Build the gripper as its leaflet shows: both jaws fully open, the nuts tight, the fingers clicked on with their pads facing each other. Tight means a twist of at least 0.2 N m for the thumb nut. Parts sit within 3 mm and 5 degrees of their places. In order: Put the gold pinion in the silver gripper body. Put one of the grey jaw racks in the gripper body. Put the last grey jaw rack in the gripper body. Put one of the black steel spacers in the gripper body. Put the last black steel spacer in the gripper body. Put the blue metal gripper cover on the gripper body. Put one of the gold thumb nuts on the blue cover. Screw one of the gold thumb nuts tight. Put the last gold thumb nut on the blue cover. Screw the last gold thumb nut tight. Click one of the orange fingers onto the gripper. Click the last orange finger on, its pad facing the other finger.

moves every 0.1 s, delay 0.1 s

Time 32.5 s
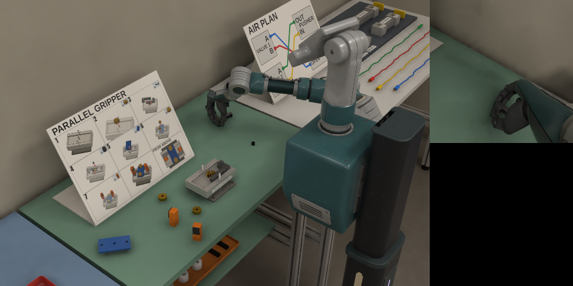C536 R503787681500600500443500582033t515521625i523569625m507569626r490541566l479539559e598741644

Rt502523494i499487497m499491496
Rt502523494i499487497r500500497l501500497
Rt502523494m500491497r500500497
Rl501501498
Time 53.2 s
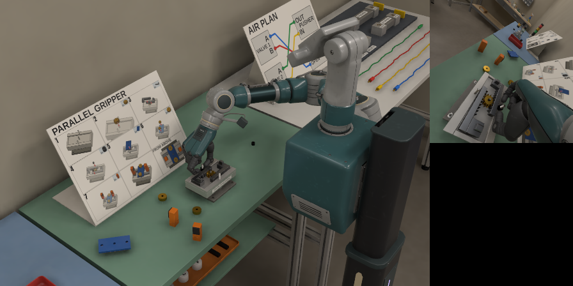C536 R490781602500600500434500425011t518528606i518565608m507543571r490541562l478540556e581736645

R501482500r500500502
R503472502m500500501r500500502
R511474512501501500500l501500501
R524489526500502500500r500499501
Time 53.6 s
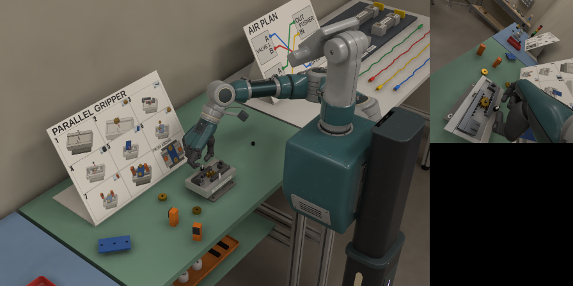C536 R490774603500600500434500425012t518528606i518565608m507544574r490541565l478540558e581733646

R532502536500503500500
R535508540500503500500l500499501e545493502
R534509539500503500500
R534509539500503500500
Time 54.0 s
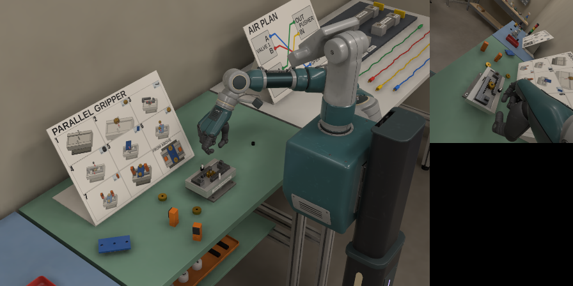C536 R503773617500600500432500427012t518528606i518565608m507544574r490540566l479539559e597730647

R534509539
R534509540501502500500
R534509539501503500500
R535510539500503499500
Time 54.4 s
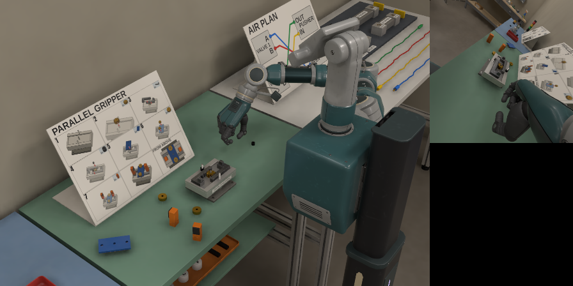C536 R517777634499600501429500430012t518528606i518565608m507544574r490540566l478539560e613727646

R530514533500503499500
R522521524
R513523514
R505518505e500499500
